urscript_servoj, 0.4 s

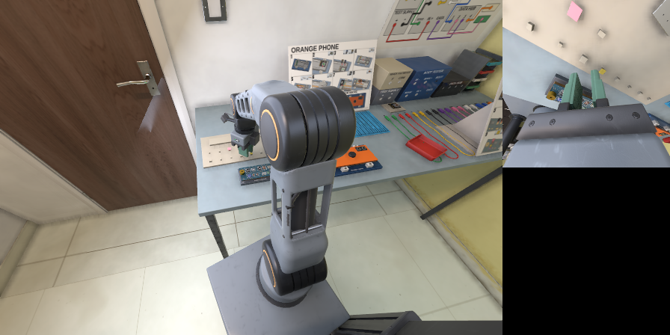R joints 11 10 111 0 58 -41, 450 -75 53, 0 0 -100, 51 -86 0, 18. Torso joints 372. Base. Head -27 51. Camera 8 131 545, 56 -29 -77, -46 -89 0
servoj([0.1896, 0.1813, 1.9429, -0.0030, 1.0186, -0.7179])
rq_move(205)
set_torso([0.372])
set_base([0.000, 0.000, 0.0000])
set_head([-0.4778, 0.8816])

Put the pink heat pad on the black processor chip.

servoj([0.0943, 0.3841, 1.6586, 0.0054, 1.0995, 0.0739])
set_base([0.000, 0.000, -0.0003])
set_head([-0.4758, 0.8795])
